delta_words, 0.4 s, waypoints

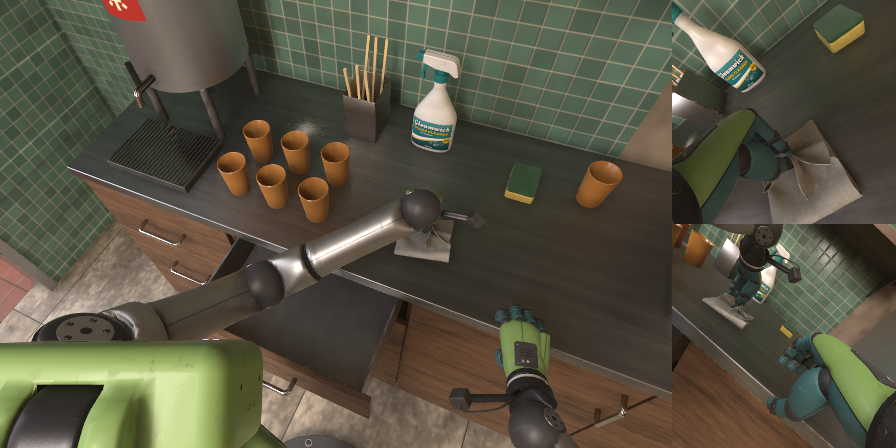R 251 801 287, 9 89 44, 17 -45 88, 49, tips 15 15 125, 22 79 125, 4 79 126, -13 79 122, -28 82 109. L 153 846 566, 0 100 0, -28 0 -96, 0, tips 13 -38 125, 19 -51 126, 3 -49 126, -13 -47 122, -27 -49 109. Camera 1771, -5 82 56, 100 7 0

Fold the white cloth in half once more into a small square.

R right 0 tipaway 0 close 1t500500500i500500500m500500500r500500500l500499500 L right 12 away 7 tipaway 0 open 5t502503499i503489500m502490499r500489500l499489501
